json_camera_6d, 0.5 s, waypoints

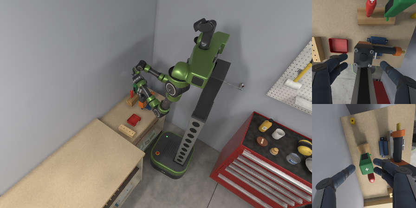R -203 -256 1799, -7 66 75, 76 53 -39, 41, tips 0 -29 145, 12 29 146, -12 30 146. L -133 -114 1678, -8 65 75, 57 -59 57, 76, tips 0 47 146, 12 -46 147, -12 -46 147. Base. Camera 2218, 8 -65 -76
{"right": {"position": [-0.203, -0.256, 1.799], "rotation": [0.651, -0.542, 0.531, 0.756, 0.526, -0.390], "gripper": 0.041, "thumb": [0.000, -0.029, 0.145], "index": [0.012, 0.029, 0.146], "middle": [-0.012, 0.030, 0.146]}, "left": {"position": [-0.133, -0.114, 1.678], "rotation": [-0.817, -0.477, 0.326, 0.572, -0.589, 0.571], "gripper": 0.076, "thumb": [0.000, 0.047, 0.146], "index": [0.012, -0.046, 0.147], "middle": [-0.012, -0.046, 0.147]}, "base": [0.000, 0.000, 0.000]}

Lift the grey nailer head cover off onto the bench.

{"right": {"position": [-0.195, -0.272, 1.802], "rotation": [0.701, -0.507, 0.501, 0.709, 0.571, -0.415], "gripper": 0.045, "thumb": [0.000, -0.032, 0.145], "index": [0.012, 0.030, 0.146], "middle": [-0.012, 0.030, 0.147]}, "left": {"position": [-0.133, -0.112, 1.680], "rotation": [-0.816, -0.478, 0.325, 0.573, -0.590, 0.568], "gripper": 0.076, "thumb": [0.000, 0.047, 0.146], "index": [0.012, -0.046, 0.147], "middle": [-0.012, -0.046, 0.147]}, "base": [0.000, 0.000, 0.000]}
